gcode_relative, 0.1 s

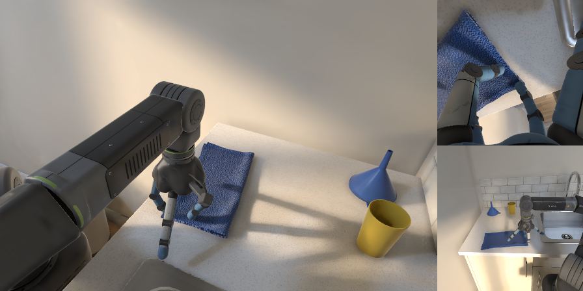R 220 -280 939, 0 0 -100, -26 97 0, 32, tips 0 -24 147, 114 0 129, 0 24 146, -114 0 129. Camera -148 -508 1414, 76 31 -57, 41 -91 5

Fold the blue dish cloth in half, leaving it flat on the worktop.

G91 G1 X0.3 Y-0.6 Z-1.2 A0.0 B0.0 C0.0 S32.7
